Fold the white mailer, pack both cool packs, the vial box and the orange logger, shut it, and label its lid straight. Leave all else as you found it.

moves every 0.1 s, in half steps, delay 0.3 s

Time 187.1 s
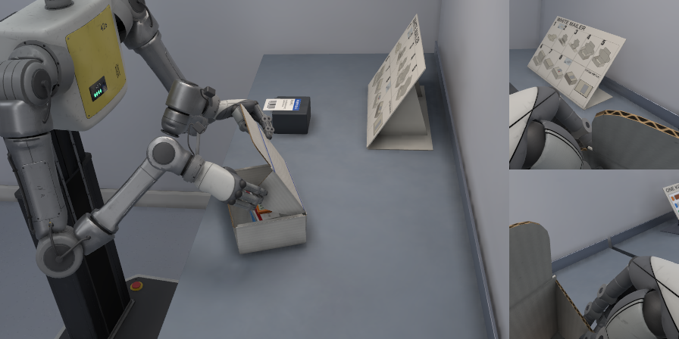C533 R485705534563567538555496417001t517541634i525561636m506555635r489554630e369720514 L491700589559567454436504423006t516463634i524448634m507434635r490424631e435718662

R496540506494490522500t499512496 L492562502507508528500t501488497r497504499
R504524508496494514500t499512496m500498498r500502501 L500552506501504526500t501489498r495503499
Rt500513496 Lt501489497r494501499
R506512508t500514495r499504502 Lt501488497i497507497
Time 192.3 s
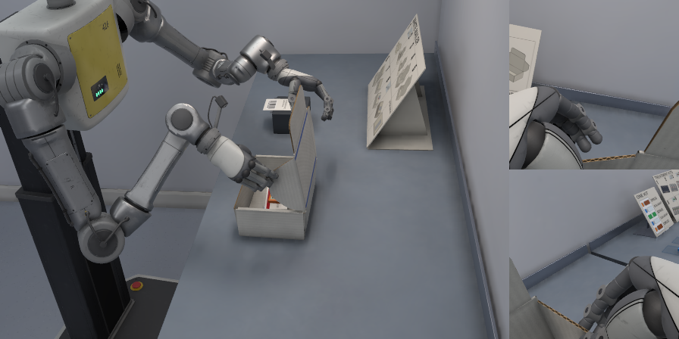C533 R494695537566571525535500406000t517540634i525556635m506554634r489549630e392718521 L523695605510571430401500485049t513483634i525418635m506418635r489400631e448699704

Rt499517494 Lt501497500i500505500m500505500r500505500
Rt499517494m500492496 Lt501497500i500505500m500505500r500505500
Rt499517494 Lt501497500i500505500m500505500r500505500
Rt499517494 L496498500t501497500i500505500m500505500r500505500
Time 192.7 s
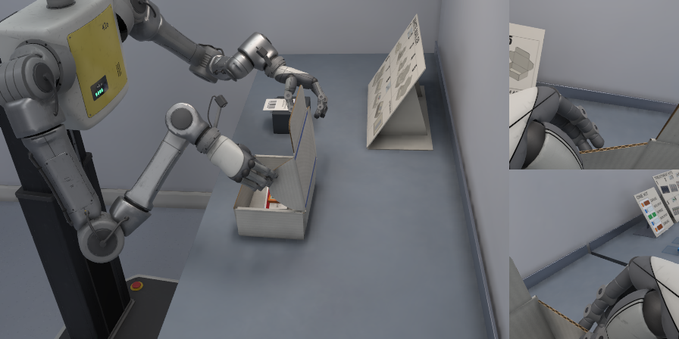C533 R494695537566571525535500406000t517540634i525556635m506554634r489549630e392718521 L520695608508571430401500488039t514480634i525424635m506425635r489406631e446698708

Rt499517494 L494500500500492498500t501496500i500505500m500505500r500505500
Rt499517494 L492500498500482500500i500505500m500505500r500505500
Rt499517494 L486500498500474500500t501496500i500505500m500501500r500505500
Rt499517494m499491495 L482500496500468500500t501496500i500505500m500499500r500505500
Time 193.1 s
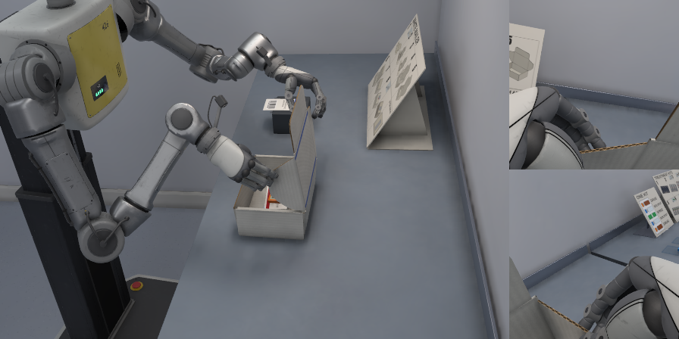C533 R494695537566571524535500406000t517540634i525556635m507554634r489549630e392718521 L520695608508571430401500488029t514476634i525431635m506431635r489413631e446698708

Rt499517494 L478502496500464500500t501496500i500505500r500505500e489538446
Rt499517494i499496499 L474502491500462500500t501496500i500505500r500505500e491536438
Rt499517494 L472500489500462500500t501496501i500506500r500505500e492534430
Rt499517494 L472500487500462500500i500501499r500505500e494532424
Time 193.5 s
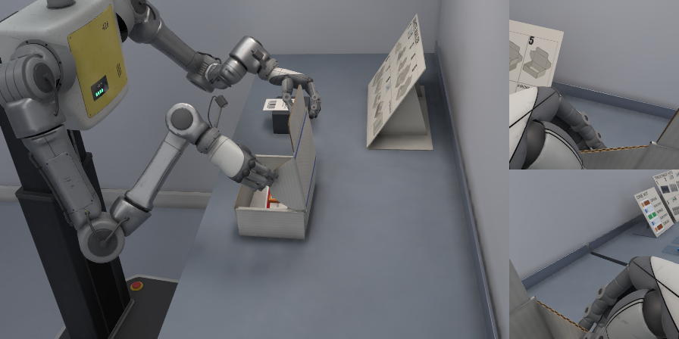C533 R494695537566571524535500406000t517540634i525556635m507554634r489549630e392718522 L519695608520571432404500471020t515471634i525437636m506432636r489419631e443704700

Rt499517494 L472502485500462500500t501496500i500499499r500505500e496528422
Rt499517494 L476502483502466500500t501494500i500498500r500499500e498520428
Rt500517494m498490495 L486500490502480500500t501494500e501508454
Rt500517494 L494498496500492500500t501495500i500499500e502502482
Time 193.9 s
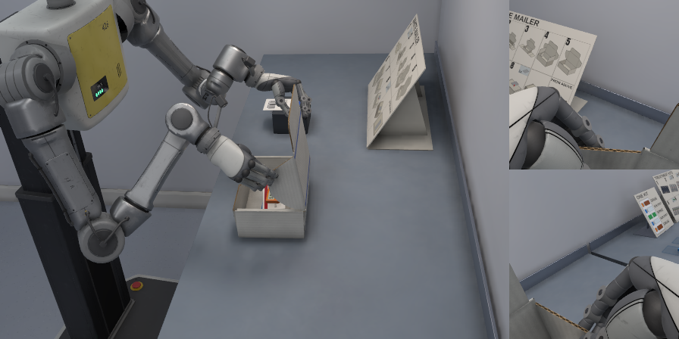C533 R494695537566571524535500406000t517540634i525556635m508554634r489549630e393719521 L514695607540570441418500443013t516466635i525443635m506432636r489425631e440713683

Rt500517494 Lt500497499i500501499m500502499r500501500
Rt500517494 Lt501486495i499508497m500505498r500503499
Rt500517494i499497499 Lt503474489i497514495m500508497r500504499
Rt500517494 Lt504469485i497515493m500509496r499505499
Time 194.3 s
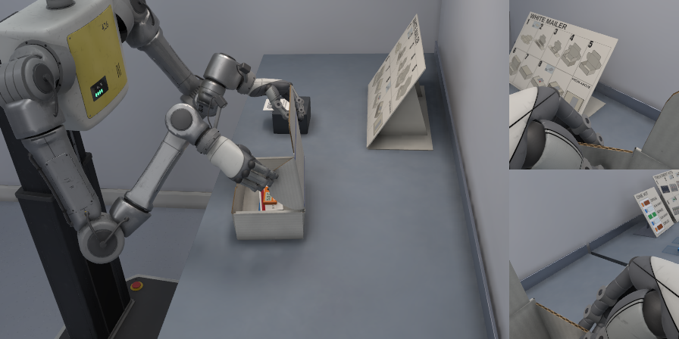C533 R493695537566571525535500406000t517540634i525556635m507554634r489549630e392719521 L512696605547570447425500434009t516461635i525441635m506432636r489423632e440714678

Rt500517494 Lt503471486
Rt500517494m499490494 Lt503472487i498514494m499508497r500505499
Rt500517494 Lt503473487
Rt500510497i500498499m499494497 Lt503472487m499508497
